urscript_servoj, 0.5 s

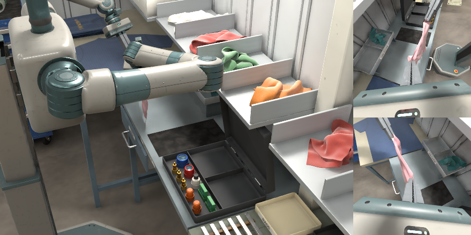R joints 84 -1 -101 120 44 -68 71, 433 238 262, 31 53 -79, 86 -51 0, 2. L joints 38 100 -61 113 127 -46 -71, 434 473 262, 27 -55 -79, -90 -43 -1, 2. Torso joints 784. Base. Camera 7 -1286 1191, 28 77 -58, 94 -35 -2
servoj([1.4724, -0.0089, -1.7583, 2.0871, 0.7675, -1.1805, 1.2375]) # right
rq_move(252) # right
servoj([0.6702, 1.7371, -1.0642, 1.9749, 2.2210, -0.8085, -1.2422]) # left
rq_move(251) # left
set_torso([0.784])
set_base([0.000, 0.000, 0.0000])

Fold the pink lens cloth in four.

servoj([1.4569, -0.0595, -1.7711, 2.1713, 0.7233, -1.2744, 1.3387]) # right
rq_move(255) # right
servoj([0.6700, 1.8352, -1.1632, 2.0526, 2.3029, -0.7359, -1.3615]) # left
rq_move(255) # left
set_base([0.000, 0.000, 0.0002])
